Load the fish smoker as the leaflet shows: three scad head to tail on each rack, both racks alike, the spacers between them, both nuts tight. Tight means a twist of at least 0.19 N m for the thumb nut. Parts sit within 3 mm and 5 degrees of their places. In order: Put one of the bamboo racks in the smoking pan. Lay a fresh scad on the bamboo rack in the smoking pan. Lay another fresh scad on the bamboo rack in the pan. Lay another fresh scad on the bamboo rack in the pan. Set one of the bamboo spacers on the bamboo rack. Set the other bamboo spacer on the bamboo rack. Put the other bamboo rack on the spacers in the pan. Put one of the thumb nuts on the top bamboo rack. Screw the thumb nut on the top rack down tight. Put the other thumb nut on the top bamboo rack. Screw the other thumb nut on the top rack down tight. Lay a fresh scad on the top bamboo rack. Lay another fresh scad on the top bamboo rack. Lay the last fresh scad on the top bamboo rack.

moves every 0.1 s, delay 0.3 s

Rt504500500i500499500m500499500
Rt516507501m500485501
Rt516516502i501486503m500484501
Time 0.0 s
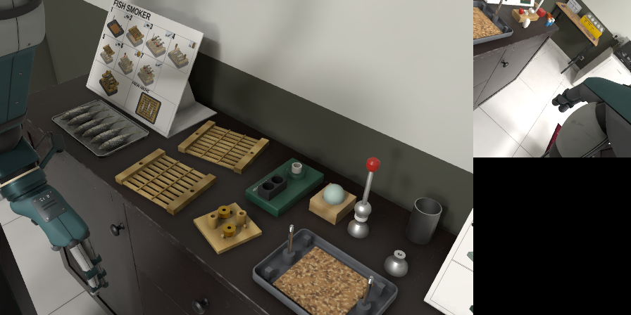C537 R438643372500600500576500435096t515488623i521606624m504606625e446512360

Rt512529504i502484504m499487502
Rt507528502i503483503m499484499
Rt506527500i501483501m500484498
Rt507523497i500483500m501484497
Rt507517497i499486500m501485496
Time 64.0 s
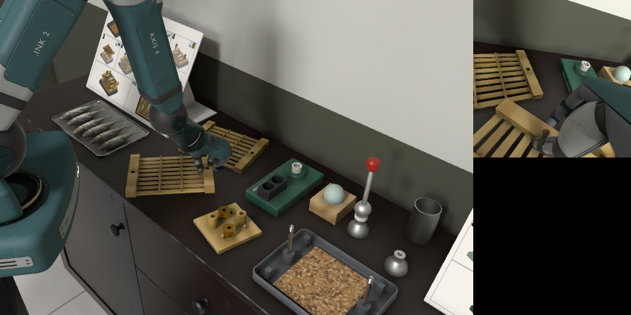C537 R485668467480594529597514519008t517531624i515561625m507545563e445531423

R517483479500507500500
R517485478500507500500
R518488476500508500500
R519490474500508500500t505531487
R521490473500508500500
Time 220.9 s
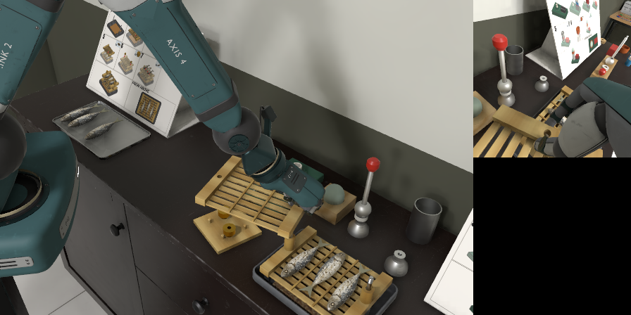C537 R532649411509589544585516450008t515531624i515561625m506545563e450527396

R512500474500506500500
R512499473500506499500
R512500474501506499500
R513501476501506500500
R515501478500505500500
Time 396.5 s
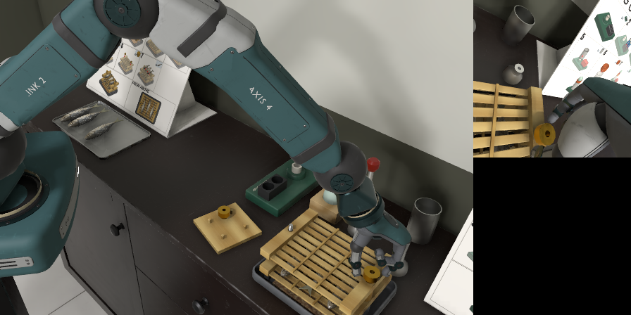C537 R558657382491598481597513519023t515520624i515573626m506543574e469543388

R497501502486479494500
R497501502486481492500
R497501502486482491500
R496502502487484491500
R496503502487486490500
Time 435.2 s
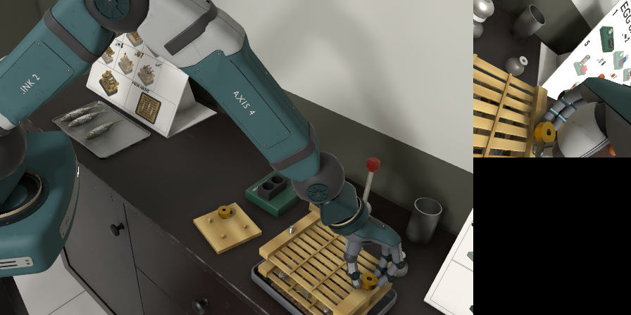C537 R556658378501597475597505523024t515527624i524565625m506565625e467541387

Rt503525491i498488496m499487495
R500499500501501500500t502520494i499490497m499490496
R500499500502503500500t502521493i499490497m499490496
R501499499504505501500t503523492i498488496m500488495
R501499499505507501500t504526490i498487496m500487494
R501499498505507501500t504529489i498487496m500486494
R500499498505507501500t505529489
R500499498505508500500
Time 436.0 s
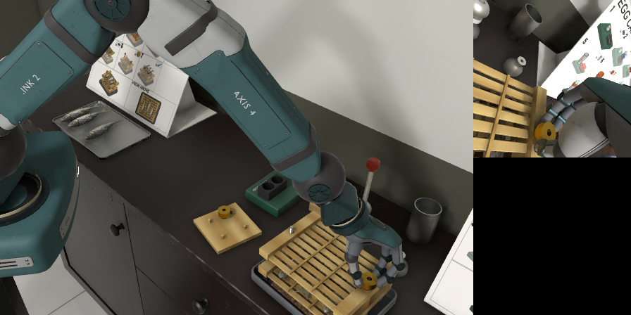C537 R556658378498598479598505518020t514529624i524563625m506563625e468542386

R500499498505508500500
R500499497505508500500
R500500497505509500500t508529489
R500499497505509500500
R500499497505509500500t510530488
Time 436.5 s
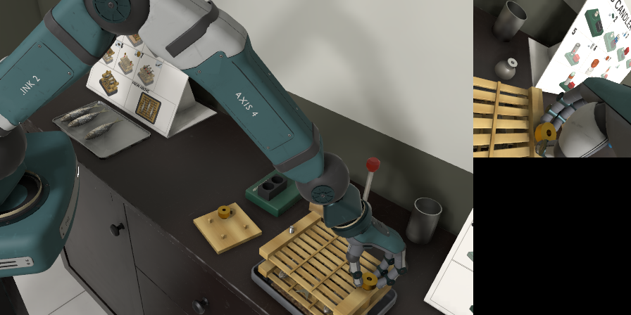C537 R556658379495599489600505504019t511528624i524562625m507563625e468542386

R500500498505508500500
R499500498505508500500
R500500498505507500500
R500500498504506500500t510529488i497487495m499485494
R500499499503505499500
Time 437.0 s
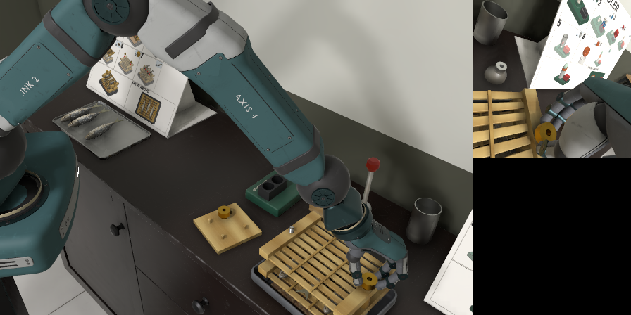C537 R556658378495600500599505489019t511529624i525562625m507564625e468542385

hold
R500500499
hold
hold
R500500499502503500500t510529489
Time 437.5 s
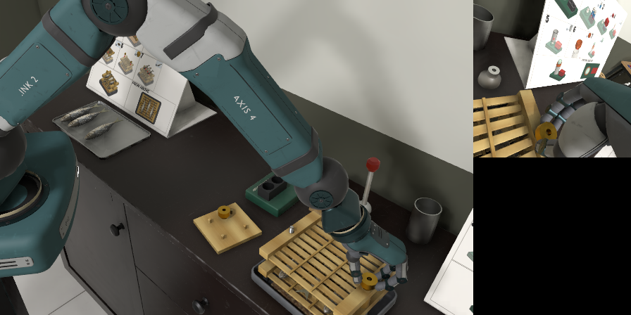C537 R556658378496600505598505482019t513529624i524562625m506564625e468542385

R500500498504506500500
R500500498505507499500
R499500498505508499500
R499500498505508499500
R500500498505508499500
R500500498505508498500
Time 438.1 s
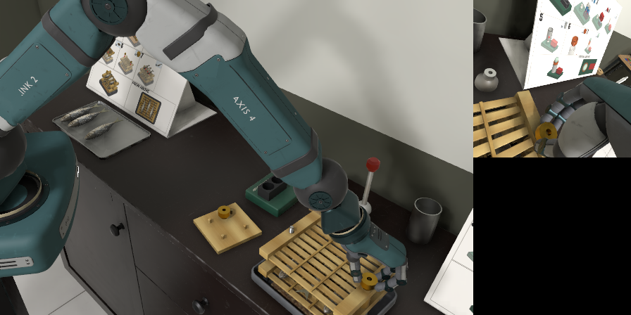C537 R556658378498599510596505474019t514529624i524562625m506564625e467542384

R499501498504507498500
R500501499503504499500
R500500499
hold
hold
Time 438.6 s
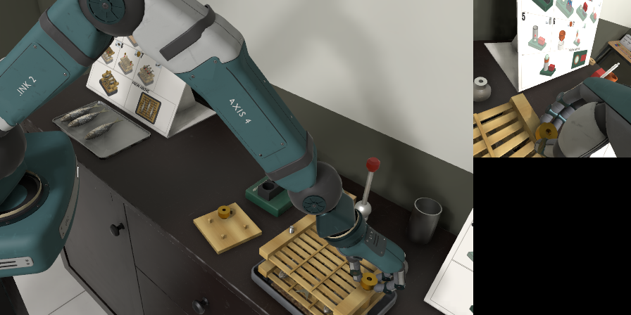C537 R556658378502598518592505462019t514529624i524562625m506564625e467541384

R500501499502503500500
R499501498504506499500t510529488
R499501498505507498500
R499501498505508498500
R498501498505508498500
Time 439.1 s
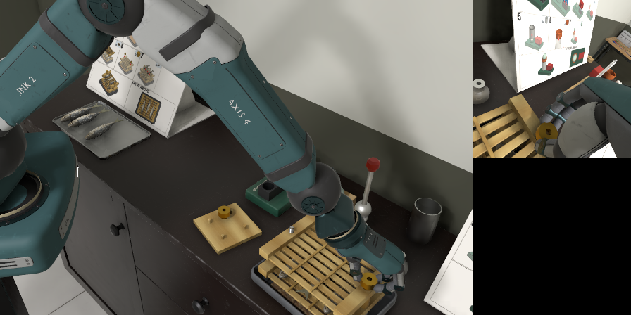C537 R556658378504598521591505459019t514529624i524562625m506564625e467541384

R498502498505508497500
R499502498505507497500
R499502498504506498500
R499502498503504499500
Rt511529488
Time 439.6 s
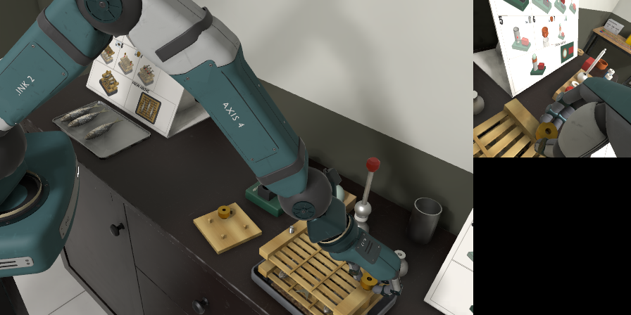C537 R556658378512595528585505448019t514529624i524562625m506564625e467541383

R499501499
hold
Rt509522493i497490497m499488496
Rt503508498i499496499m500496499
Rt500499500i500501500m500501500
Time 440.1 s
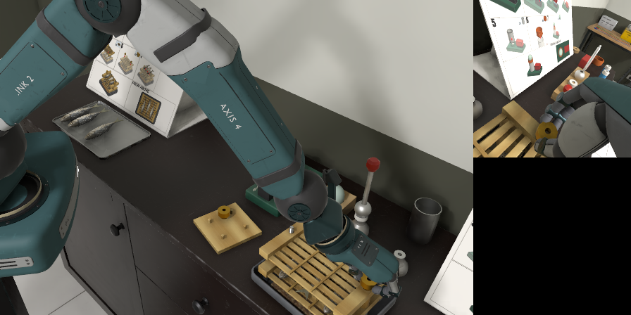C537 R556658378514594530583505445019t515529624i524563625m506564625e466541383

Rt500497500i500503500m500503500
Rt500495500i500505500m500504500
R500501499t501491500i500509500m500508500
Rt501493500i499509500
Rt501496500i499505500m500504500
Ri499501500
Rt500501501m500499500
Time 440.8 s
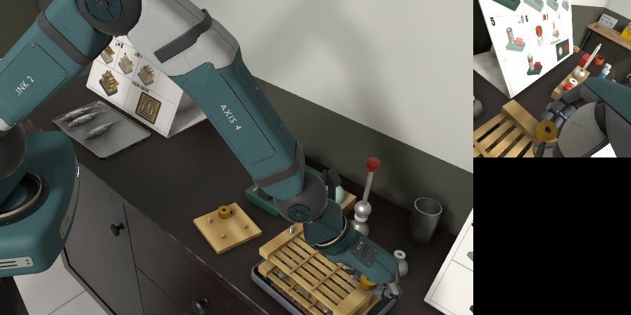C537 R556659378514594530583505445034t514522624i525570625m506571625e467541383

Ri500499500
hold
hold
R500493500
R500487501
R497484503499498500500
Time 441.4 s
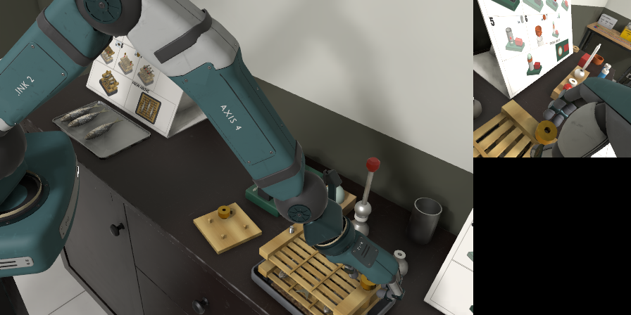C537 R556658378514594530583505445037t515521625i524573625m506573625e467541383

R495484505498497499500
R494485506498496499500
R494488506498496499500
R497493504
R499498502
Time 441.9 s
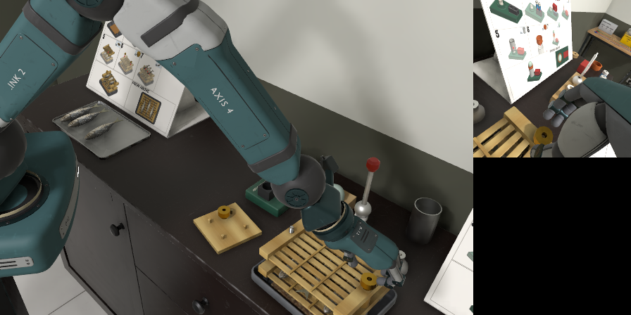C537 R554650379514595528585503448037t515521625i524573625m506573625e461536385

hold
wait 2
Rt500496500i499505501m500496498
Rt500486501i497516502m499483487
Rt500475500i495522501m499472467
Rt500472499i495525498m500476458
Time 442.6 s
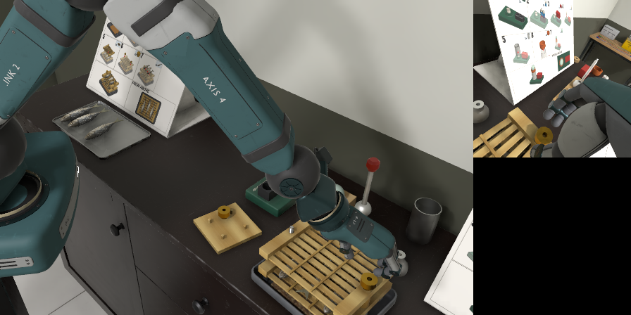C537 R553649380514595528586502449037t515521625i524574626m506572625e460535385

Rt500479497i494518496m501488464
Ri496511497
Rm500500492
hold
hold
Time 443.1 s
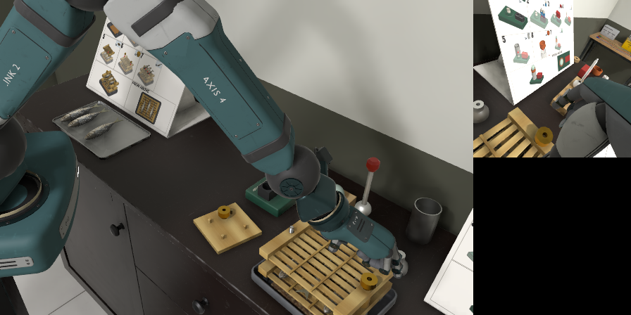C537 R553649380514595528586502449069t515490623i516604624m506543577e460535385

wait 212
R492499508499498500500t500506501i499497501
R483499517499496501500t500518502i499488502
R479498522499495501500
R478498524500495501500t500514500i500487500
R477499526500495501500t500511500i500490500
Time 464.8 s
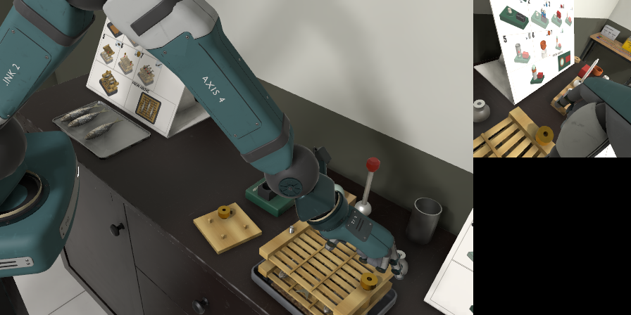C537 R551649383513595527587502451068t515491623i515604624m506544575e458533387

R475500527500494501500t500513500i500490500
R474500529499493501500t500509500i500488500
R473500530499493501500i500489500
R473500530500493501500t500502500i500494500
R473500531500492502500t500502500i500495500
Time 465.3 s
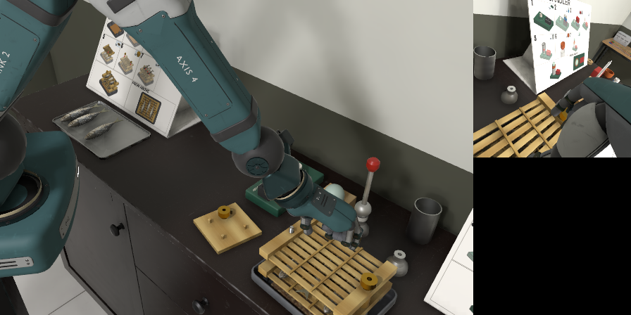C537 R538648396509596527592502460035t515514625i515585626m506544574e450528391

R473503532499491502500t500502500
R473506532500491501500i501496500
R473508532500492502500t501511498i501487498m500500498
R472509532500491502500t501504499i501494499m500500499
R472508531500491501500t500499500i500502500m500500501
